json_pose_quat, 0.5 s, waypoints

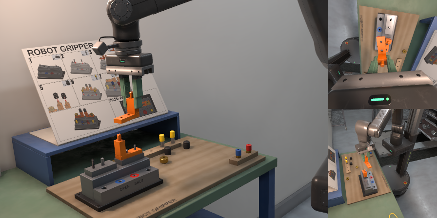R 563 268 1092, 0 0 -100, 100 -3 0, 23. Base. Camera -28 998 1308, 55 -80 -25, -83 -55 -6
{"arm": {"position": [0.563, 0.268, 1.092], "rotation": [0.002, 0.717, 0.697, -0.002], "gripper": 0.023}, "base": [0.000, 0.000, 0.000]}

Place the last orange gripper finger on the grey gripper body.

{"arm": {"position": [0.599, 0.331, 1.045], "rotation": [0.000, 0.784, 0.620, 0.000], "gripper": 0.000}}
